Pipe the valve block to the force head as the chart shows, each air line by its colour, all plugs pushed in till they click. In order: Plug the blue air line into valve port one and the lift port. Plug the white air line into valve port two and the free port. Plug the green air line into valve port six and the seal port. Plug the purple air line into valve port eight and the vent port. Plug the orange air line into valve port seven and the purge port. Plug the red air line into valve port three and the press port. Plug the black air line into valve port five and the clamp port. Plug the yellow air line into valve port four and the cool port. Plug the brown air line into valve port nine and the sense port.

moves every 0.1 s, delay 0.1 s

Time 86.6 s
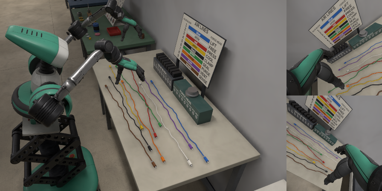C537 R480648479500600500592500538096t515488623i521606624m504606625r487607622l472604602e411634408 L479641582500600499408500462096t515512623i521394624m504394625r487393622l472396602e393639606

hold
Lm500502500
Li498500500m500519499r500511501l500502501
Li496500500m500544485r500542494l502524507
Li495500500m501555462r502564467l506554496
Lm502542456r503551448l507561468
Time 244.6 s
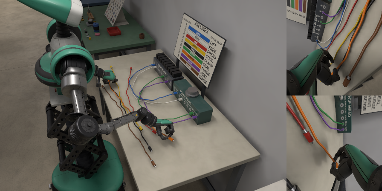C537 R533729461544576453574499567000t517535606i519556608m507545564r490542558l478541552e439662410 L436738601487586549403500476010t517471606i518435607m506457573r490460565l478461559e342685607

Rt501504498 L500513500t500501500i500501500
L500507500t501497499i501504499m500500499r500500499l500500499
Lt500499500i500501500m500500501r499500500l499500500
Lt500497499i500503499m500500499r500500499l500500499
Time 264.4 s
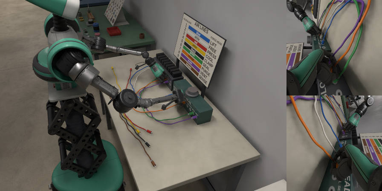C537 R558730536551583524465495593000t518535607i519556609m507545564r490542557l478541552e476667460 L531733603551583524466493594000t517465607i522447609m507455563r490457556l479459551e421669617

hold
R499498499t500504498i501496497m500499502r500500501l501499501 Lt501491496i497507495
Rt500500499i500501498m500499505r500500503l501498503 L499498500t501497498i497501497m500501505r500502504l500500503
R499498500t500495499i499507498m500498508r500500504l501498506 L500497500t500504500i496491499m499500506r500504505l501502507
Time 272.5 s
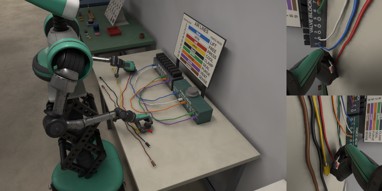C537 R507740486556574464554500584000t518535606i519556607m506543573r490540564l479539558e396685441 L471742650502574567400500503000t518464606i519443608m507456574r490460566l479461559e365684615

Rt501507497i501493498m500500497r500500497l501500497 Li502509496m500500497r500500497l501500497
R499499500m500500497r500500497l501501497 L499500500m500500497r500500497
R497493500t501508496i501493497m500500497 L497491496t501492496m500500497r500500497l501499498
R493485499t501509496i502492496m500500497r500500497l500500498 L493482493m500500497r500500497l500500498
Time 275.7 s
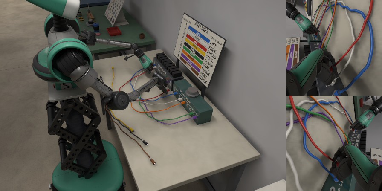C537 R536730566555583507464516592000t518536606i520555608m506545563r490543556l478541551e465679479 L510733634546583531466484593000t518463606i520445608m507455563r490457556l478458551e403665632

Rt500505498i500494497 L500500500500500500500t500496498
Rt501504498i500496497 Lm500500501r500500501
Rm500499501r500500501l500500501 Li501505497l501501501
R500500500
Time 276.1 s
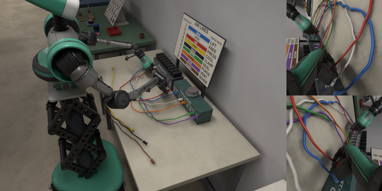C537 R536730566555583507464516592000t517536606i519555608m506545563r490543556l478541551e466679479 L510733634546583531466484593000t517463606i519445609m507455564r490457557l478458551e404665632

Rm500499502r500499501
hold
hold
R504501502500502501500 L503500501500499501500
R510503504499504502500 L508501503499499502500
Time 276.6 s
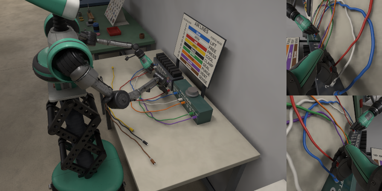C537 R537730566555583507464516592000t517536606i519555608m506544565r490542557l478541552e466679480 L510733634546583531466484593000t517463606i519445609m507455564r490457557l479459552e404665632

R513503505499504502500 L512501504499499502500
R513503505500504501500i500495497 L513501504
R511501504l501500500 L511500504500500501500
R508499503500501500500i501495498 L509499503
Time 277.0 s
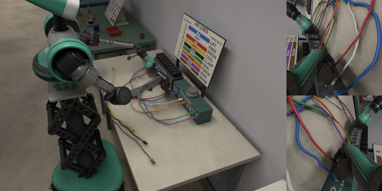C537 R542732568553585504469515594000t518536606i519555608m506544565r490542557l478541552e468676486 L515734636544585531465484592000t517463606i519445609m507455564r490457557l479459552e411665628

R507498502t500505498 L507499503
R505498501 L507498504m500500501r500500501
R505497501 L507497504t500494498i501506497r500501500
R506496501t500506498i501494497m500501499 Lt500494497i501507496m500500499r500500499
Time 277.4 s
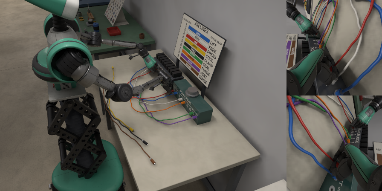C537 R543731569553585503469516594000t518536606i519555608m506544565r490542557l479541552e469674488 L517734637543585530465484593000t519463606i519445608m507455564r490457557l479459552e414664627

R506497501t500507497i501493496r500501499 Lt500493497i502508496l500499499
R506498501t500508497i501492496l500500499 Lt500492496i502509495
Rt499509496i501491495m500500499 Lt499491496
Li501509495
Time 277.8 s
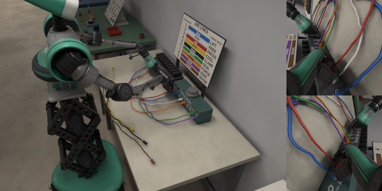C537 R544731569553585503469516594000t520536606i520555609m506545564r490543557l478541551e470674488 L517733637543585531465484592000t520463606i520445608m507455563r490457556l478458551e414664627

hold
hold
R501501500 L501499500
R497503499 L498500498
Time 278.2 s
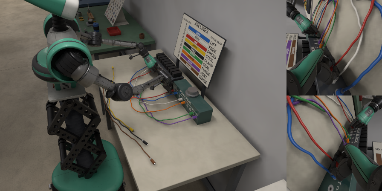C537 R544731569553585503469516594000t520536606i520555609m506545563r490543556l478541551e469674488 L517733637543585531465484592000t520463606i521445608m507455563r490457556l478458551e414664627

R493503498 L494500496
R490501497t500508496i501492495 L490500495
R492500497t500505498i500494497m500500499r500500499 L491500497t499494497i499507496r500499499
Rt500504498i500495497m500500501 Lt500496498i499505497
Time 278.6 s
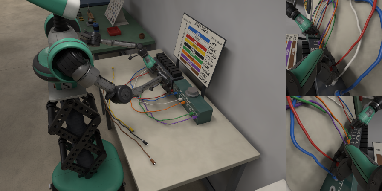C537 R541732568553585503469516594000t518536606i520555609m506545563r490543556l478541551e468677485 L515734636543585531465484592000t518463606i521445609m507455563r490457556l478458551e409665629

Rr500500501l500500501 Lt500496498r500500501
R500500500 Lm500500501l500501501
hold
hold
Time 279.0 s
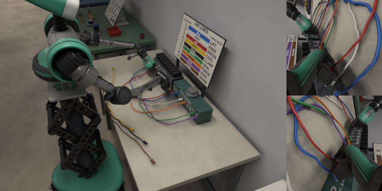C537 R541732568553585503469516594000t518536607i519555609m506545564r490543557l478541552e468677485 L514734636543585531465484592000t518464607i519445609m507455563r490457557l478458551e409665629

hold
hold
hold
R501501500500498500500 L501500499
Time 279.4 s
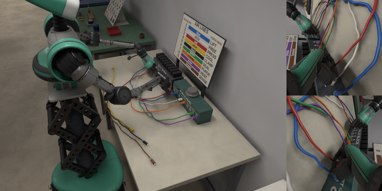C537 R541732568553585503469516594000t518536607i519555609m506545564r490543557l478541552e467677485 L514734636543585531465484592000t518464607i519445609m507455564r490457557l478459552e409665629

R501501500500496500500 L502501499500501500500
R503501501500495500500 L503502500
R505501502500496500500 L505502501500501500500
R507501502 L507501502
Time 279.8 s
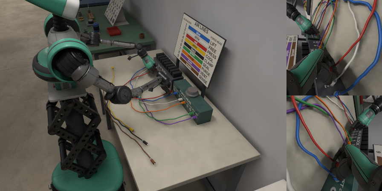C537 R542732568553585506464516592000t518536607i519555609m506545564r490543557l478541552e469675486 L515734635544585530466484593000t518464607i519445609m507455564r490457557l478459552e411665628

R507500502 L507500503
R507498502 L506498502
R506496501t500505498i501494497 L505497502
R505495501t500506497i501493496r500500499 L505496503m500500501
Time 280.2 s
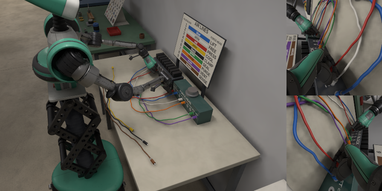C537 R544732569553585506464516592000t518536606i519555609m506545564r490543557l478541552e470673488 L517734636543585530466484593000t518464607i519445609m507455564r490457557l478459552e414665626

R505495500t500507497m500500499l501500499 L506496503t499494497i501506496m499500500
R505496501t500508496i502492495 L505497503t499493497i501507496m500500499r500500499
Rt500509496i502491495 Li502508496l500499499
R504498501 L504498502t500492496i502509495
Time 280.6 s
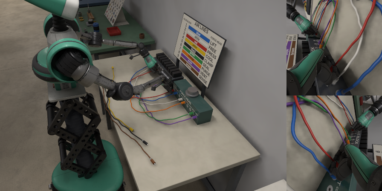C537 R544731569553585506463516592000t519536606i519555609m506545563r490543556l479541551e471673489 L518734637543585530467484593000t519464606i519444609m506455564r490457557l478459552e415664626

Lt500491496i502510495
hold
hold
R505498501501500499500 L505498502500500498500
R507498501501500498500 L506497503
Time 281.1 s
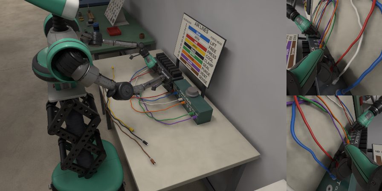C537 R545731569553585506463516592000t519536606i519555609m506545563r490543556l479541551e471673489 L518734637544585530467484593000t519464606i520445609m507455563r490457556l478458551e415664626

R510497502501500497500 L509496504501500497500
R513496503501500497500 L511496505502500496500
R514495503502500497500 L512496506
R514496502 L512496506501500498500
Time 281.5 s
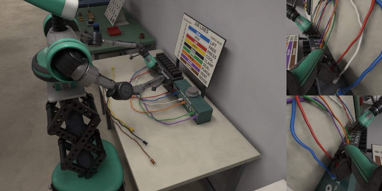C537 R546730569555583508463516592000t519536606i520556609m506545563r490543556l479541551e471672489 L519733637547583531467484593000t520464606i520444609m507455563r490457556l478458551e415664626

R513497501501500498500
R512497501
R508498501 L506498503
R504498500 L503499501
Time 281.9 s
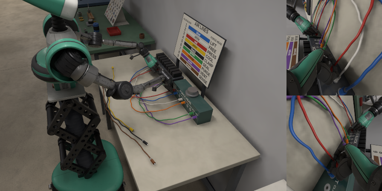C537 R546730569556582509463516591000t519537606i520556608m506545563r490543556l479541551e471672489 L519732637547582531467484593000t520463606i520444609m507455563r490457556l478458551e415665626

R500499500 L499500499
R498500499 L497500498
R497500499 L497500498
Lt499492496i501509495
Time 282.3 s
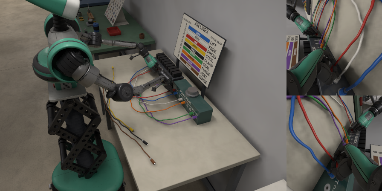C537 R546730569557582509463516592000t519537606i519556609m506545563r490543556l479541551e470674487 L519733637548582531466484593000t519464607i519445609m507455563r490457556l478458551e413665627

Rt500506497i501492496r499500499 Lt499495497i500506496m500499499r500499499
Rt500505497i501493496 Lt499495498m500499500r499500500
Rt500505498 Lm500500501l501500501
Rt500506497 L499499499r500501501
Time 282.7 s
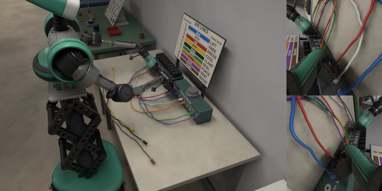C537 R545730569557582509464516592000t518536607i520556609m506545563r490543556l478541551e470674487 L519733637548582531466484593000t518464607i518445609m507455563r490457556l478458551e412665627

Ri500492496 L499499499500500499500l501501501
Rt501508496i501492495
Rt501507496
Rt501505497i501494496 Li501505497m500500501r500500501
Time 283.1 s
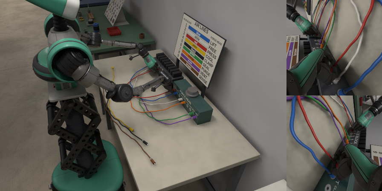C537 R545730569557582509463516592000t518536607i520555609m506545563r490543556l478541551e469674487 L518733637548582531466484593000t517464607i518445609m507455564r490458557l478459552e412665627

R499498500t501502498i500497497m500500502r500499502l500500501 Lt501498498i501502497m500500502r500501502l500500502
Rt500497499i499504498m500499507r500499503l501498505 L499498500t501503499i500495498m500501506r500501504l501502503
R499497499t500494501i499509499m500500508r500498508 Lt500506500i499491499m500501504r500503505l500501504
R499497499t500493501i499510500m500499508r500499505l501498507 L499496499t500507501i499491500m500501508l500501503
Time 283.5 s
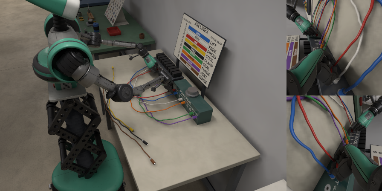C537 R545730569557582509463516592003t518533606i519559607m506544569r490541560l479540555e469674486 L518732637548582531466484593003t518467606i518440607m507456569r490459561l479461555e412665627

R499496499i499506500m500500505 L497492498500499500500t500505500r500502503
R498493499t500498499r500500502l500500503 L493487497498498499500r500500502l500500502
R493489497503502501500r500500502 L484486495495496496500
R486486494505505503500r500500502 L475487493492493493500r500499501e459501518
